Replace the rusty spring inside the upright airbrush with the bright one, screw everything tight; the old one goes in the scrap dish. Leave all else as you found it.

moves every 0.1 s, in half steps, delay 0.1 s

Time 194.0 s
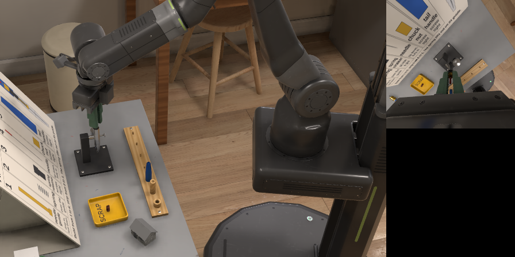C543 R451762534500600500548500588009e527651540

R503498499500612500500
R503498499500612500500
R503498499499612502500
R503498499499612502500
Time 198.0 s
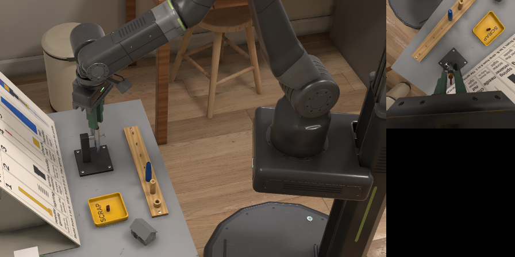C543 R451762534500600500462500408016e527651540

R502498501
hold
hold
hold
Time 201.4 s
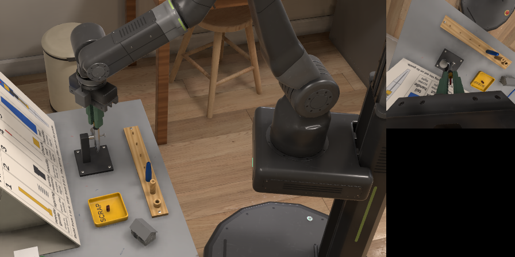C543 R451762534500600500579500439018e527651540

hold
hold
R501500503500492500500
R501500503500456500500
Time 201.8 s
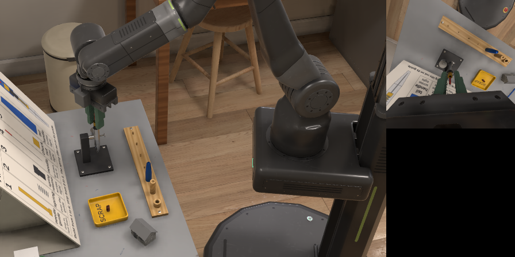C543 R451762533500600500578500437017e527651540

R502498501500416500500
R504498500500398500500
R504498502500396500500
R502498501500394500500
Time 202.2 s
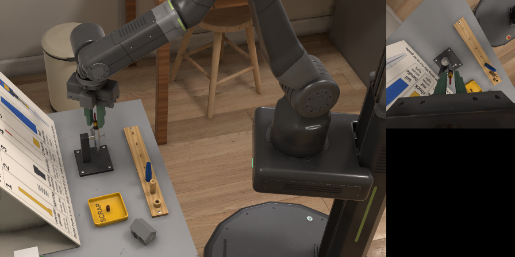C543 R451762534500600500599500483017e527651540

R500498500500394500500
R502498501500394500500
R502498501500394500500
R504498502500394500500
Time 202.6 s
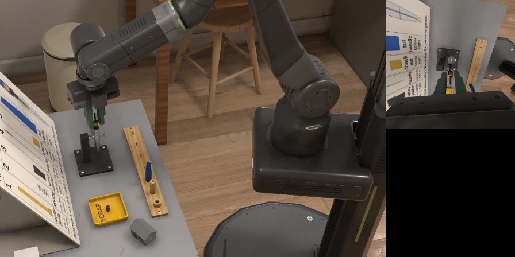C543 R451762534500600500582500558017e527651540

R502500501500394500500
R502500501500396500500
R502498501500396500500
R502498501500394500500
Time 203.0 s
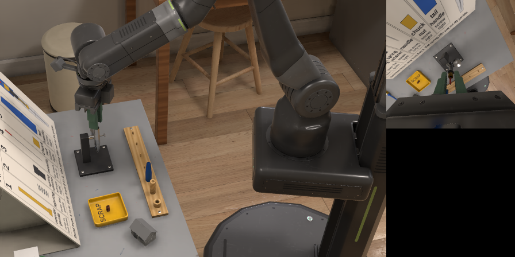C543 R451762534500600500517500599017e527651540

R502498501500394500500
R502498501500394500500
R503498499500394500500
R503498499500394500500
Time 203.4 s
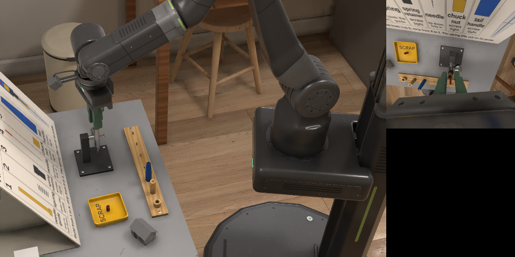C543 R451762534500600500442500581017e527651540

R502500501500394500500
R502500501500394500500
R504498502500396500500
R504498502500396500500
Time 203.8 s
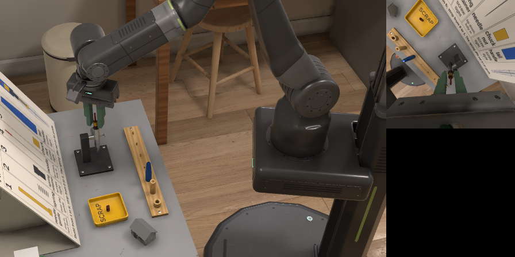C543 R451763534500600500401500516017e527651540

R502498501500394500500
R502498501500394500500
R502498501499394502500
R502498501499394502500
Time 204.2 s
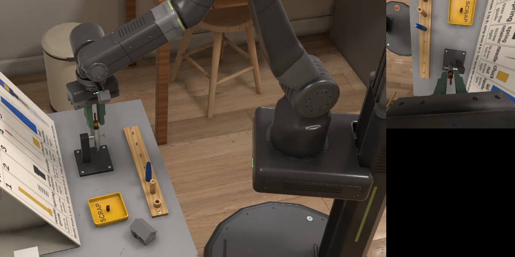C543 R451762534501600500419501442017e527651540

R502498501500402500500
R502500501500438500500
hold
hold
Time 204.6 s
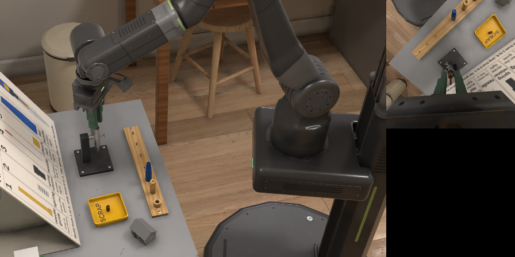C543 R451762534500600500471500404017e527651540

R502496501500500500483
R502498501
hold
hold
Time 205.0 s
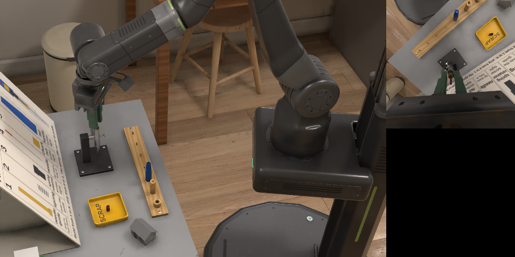C543 R451762534500600500473500404010e527651540

hold
hold
R502500501500546500500
R502500501500592500500
R502500501500610500500
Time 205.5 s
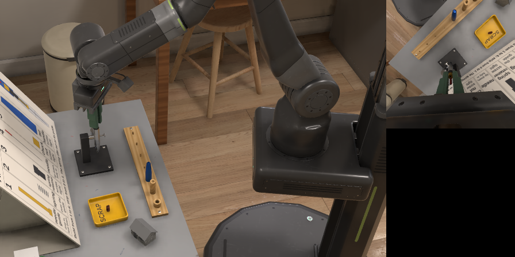C543 R451762534500600500461500408009e527651540

R502500501500612500500
R502500501502612501500
R502500501502612501500
R502500501500612500500
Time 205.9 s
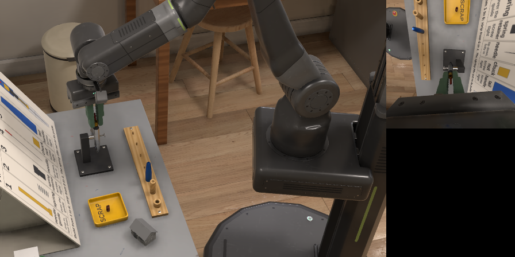C543 R451762534500600500406500467009e527651540

R502500501500612500500
R504500502500612500500
R504500502500612500500
R504500500500612500500
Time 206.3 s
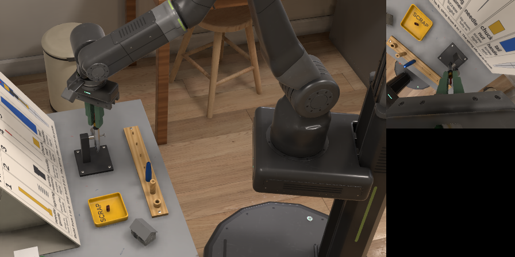C543 R451762534500600500412500548009e527651540

R504500500500612500500
R504500500500612500500
R504500500500612500500
R504500500500612500500
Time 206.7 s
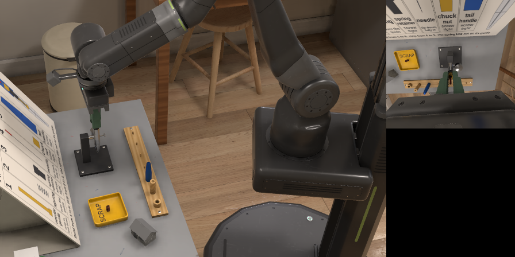C543 R451762534500600500476500597009e527651540

R504500500498610499500
R503500499498610499500
R503500499500612500500
R503500499500612500500
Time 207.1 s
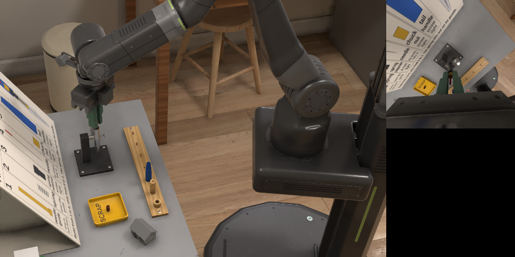C543 R451762534500600500555500583009e527651540

R502500501500614500500
R501498503500614500500
R502498501500612500500
R504498502499612502500
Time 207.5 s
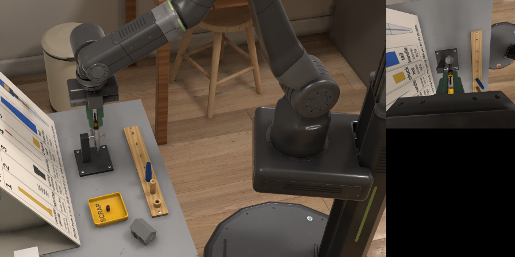C543 R451762534500600500599500515010e527651540

R504500502499614502500
R504500502500614500500
R503498499501604498500
R503498499500566500500
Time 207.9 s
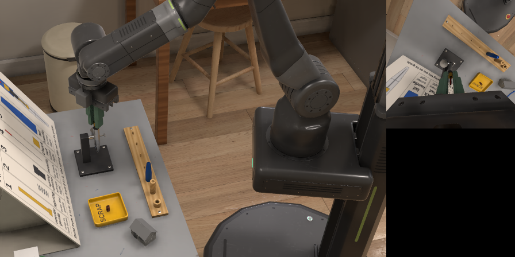C543 R451762534500600500578500437010e527651540

R503498499500526500500
hold
hold
R502498501500500500514
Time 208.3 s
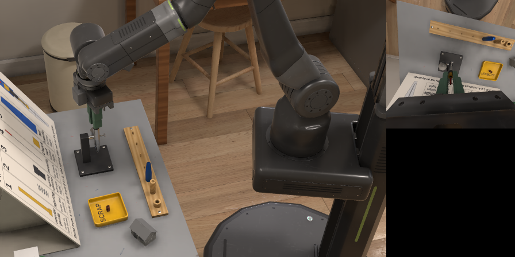C543 R451762534500600500556500417010e527651540

R502498501500500500510
hold
hold
hold
hold
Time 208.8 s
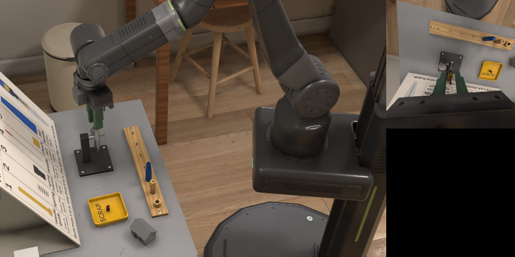C543 R451762534500600500556500417020e527651540

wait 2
R502478501500482500506
R502456501500462500500
R504446500499454502500
R505448498500452500500
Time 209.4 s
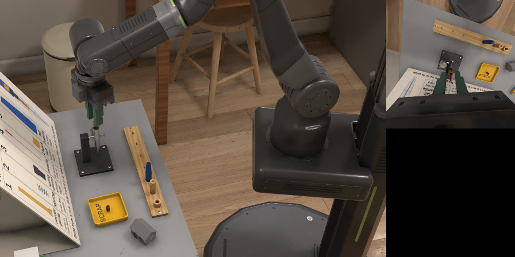C543 R451758534500600500566500425020e529650540

R516462493500450500500
R531480485500448500500
R553498474500432500500
R569510467500412500500
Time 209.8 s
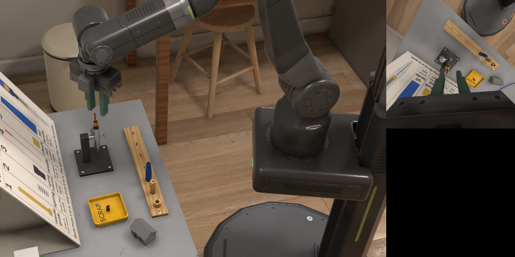C543 R454750532500600500589500454026e535647541

R574520465498400499500
R572528465498396499500
R567538466500396500500
R563544469500396500500
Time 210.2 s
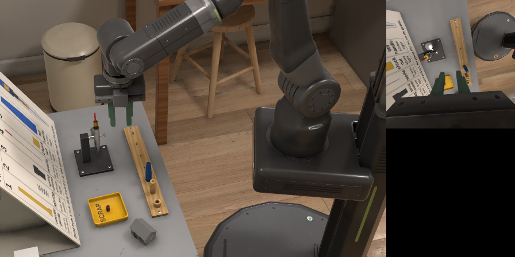C543 R469754525500600500597500523026e544643540

R558552473501396498500
R549562477500398500500
R534568484498406499500
R521566491498416499500
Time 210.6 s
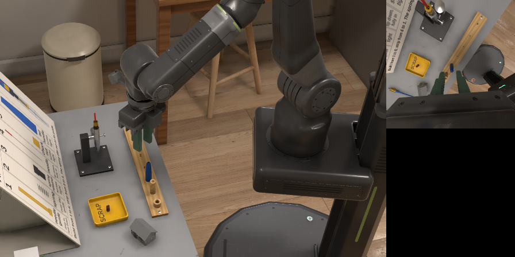C543 R481766518500600500553500585026e546643537

R509560496500430500500
R504552500500442500500
R501548503500450500500
R501548503500454500500
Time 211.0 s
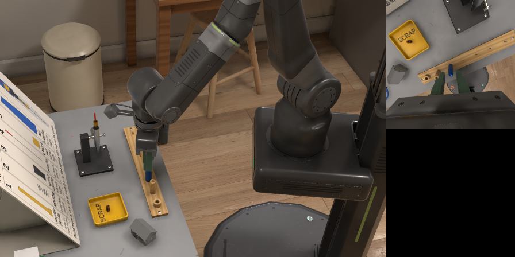C543 R483779517500600500502500600026e538647531

R502544501500460500500
R502536501500468500500
R502520501500482500500
hold
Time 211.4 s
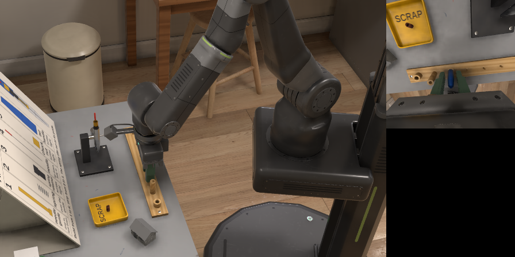C543 R483789517500600500472500596026e532652527

hold
hold
R501496503499500502474
hold
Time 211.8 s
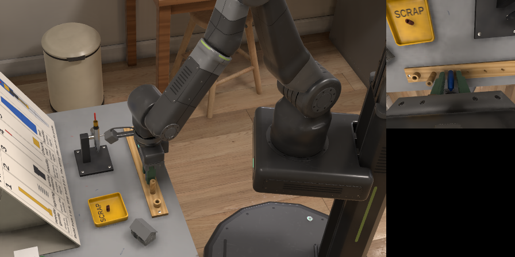C543 R483790517500600500470500595026e531652527

R502498501
hold
hold
hold
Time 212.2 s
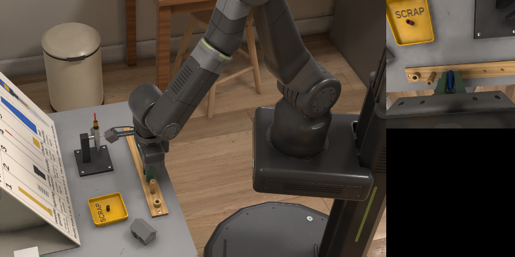C543 R483790517500600500469500595015e531652527

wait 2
R502488501
R502476501
R502466501
R501462503500496500500
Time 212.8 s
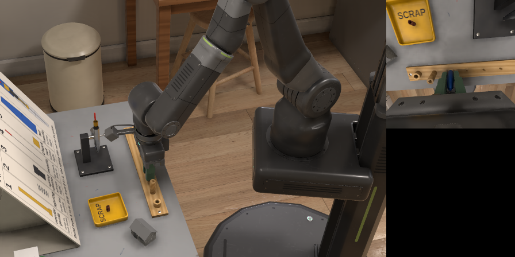C543 R483787517500600500469500595015e533651528

R496452503500470500500
R492442507501438498500
R485438510501418498500
R479442513500410500500
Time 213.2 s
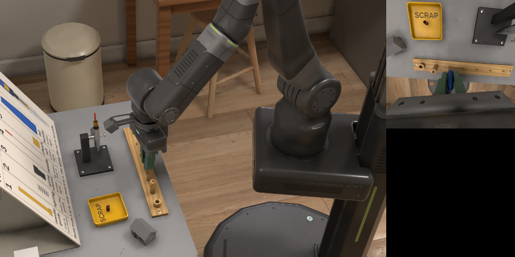C543 R482777518500600500449500586015e539647532

R475448516500408500500
R470450518500406500500
R468454517500406500500
R467458518500406500500
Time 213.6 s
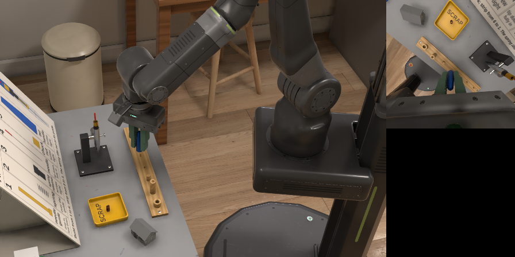C543 R477765521500600500406500534015e543644537

R466462520500406500500
R463462521500406500500
R463464521499406502500
R461466522499406502500
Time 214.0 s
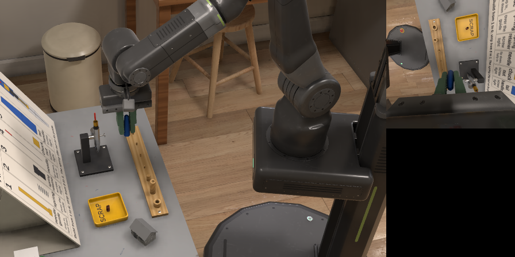C543 R469757525501600500406501466015e542644539

R460466523500406500500
R457468524502406501500
R454472525500412500500
R454476525500420500500
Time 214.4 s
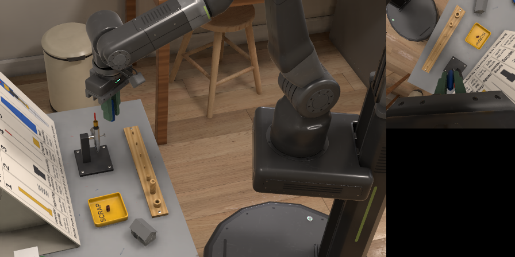C543 R460750529500600500450500413015e539645541

R461486522499436502500
R472498517499454502500
R488510509500474500500
R498516504500488500500
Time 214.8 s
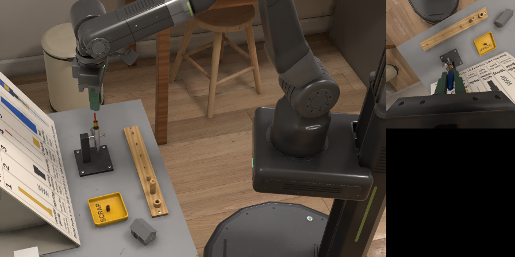C543 R451747534500600500496500400015e534647542

R503512499
R503504499
hold
hold
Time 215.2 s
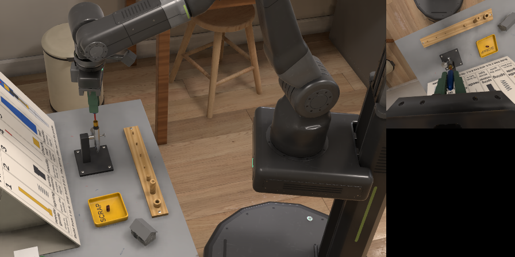C543 R451750534500600500502500400015e533648542

R502514501
R503528504
R503530504
R502522501
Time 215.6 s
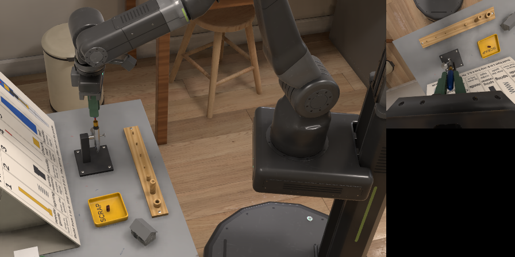C543 R451754534500600500502500400015e531649541

R503516499
R503512499
R502508501
R502504501
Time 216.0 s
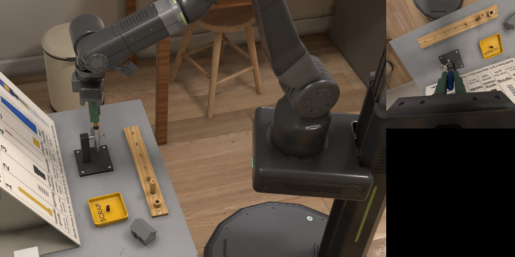C543 R451757534500600500502500400015e529650541

R502502501
R502502501
R502502501
hold
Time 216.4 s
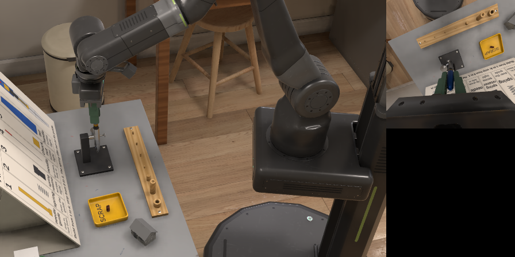C543 R451758534500600500502500400015e529650541

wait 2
R502506501
R502514501
R504516502
R504512502
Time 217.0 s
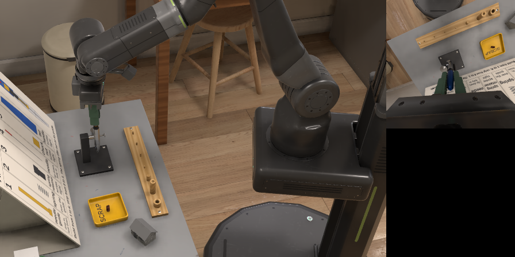C543 R451760534500600500502500400015e528651540

R502508501
R502504501
hold
hold
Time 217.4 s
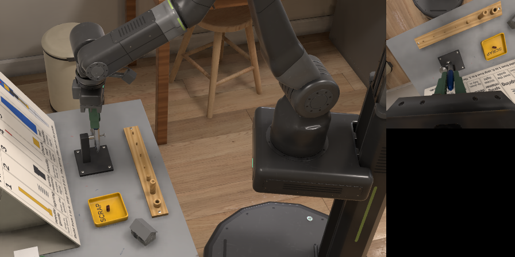C543 R451762534500600500502500400015e527651540

R504502502500546500500
R504502502500592500500
R504502502500610500500
R504502502500612500500
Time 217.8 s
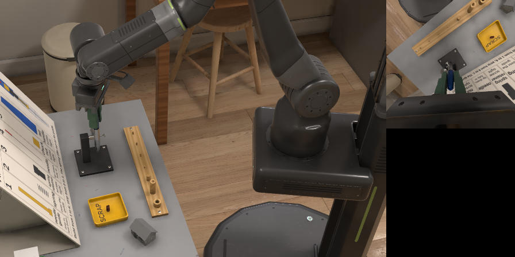C543 R451762534500600500470500405015e527651540

R504502502500614500500
R504502502500614500500
R504502502500612500500
R504502502500612500500
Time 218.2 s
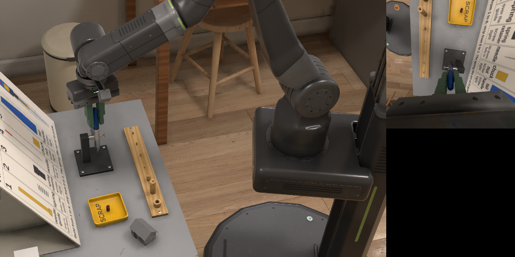C543 R451762534500600500409500458015e527651540

R504502502500614500500
R504502500500614500500
R504502500500612500500
R502502501501612498500
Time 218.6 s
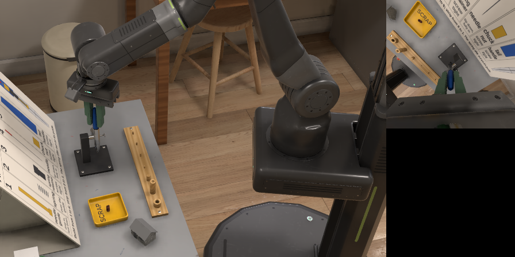C543 R451762534500600500408500539015e527651540

R502502501501612498500
R502502501500614500500
R502502501500614500500
R502502501500612500500
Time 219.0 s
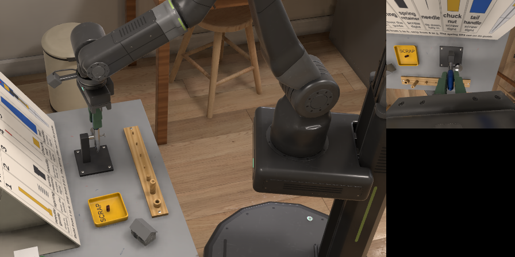C543 R451762534500600500467500594015e527651540

R502502501500612500500
R502502501500612500500
R502502501500614500500
R502502501500614500500
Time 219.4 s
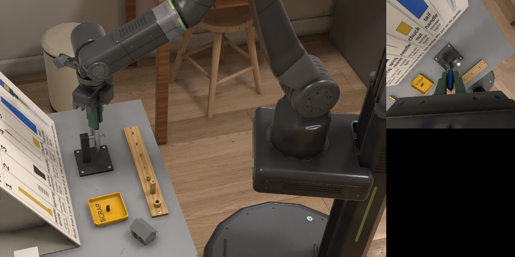C543 R451762534500600500547500588014e527651540

R502502501500612500500
R502502501500612500500
R502502501500614500500
R502502501500614500500
